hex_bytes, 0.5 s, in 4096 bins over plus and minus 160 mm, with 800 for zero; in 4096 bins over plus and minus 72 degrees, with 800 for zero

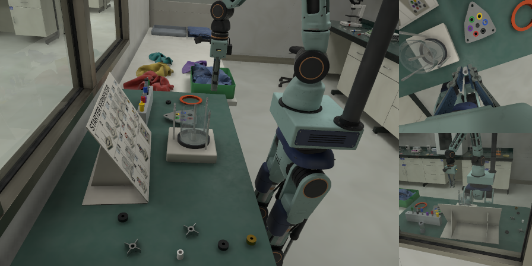R 92 420 1122, 0 100 1, 5 -1 100, 15. Base. Camera 642, 4 50 87, 100 -8 0

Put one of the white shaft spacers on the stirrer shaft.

A3C31F63F800800800FFF800800800
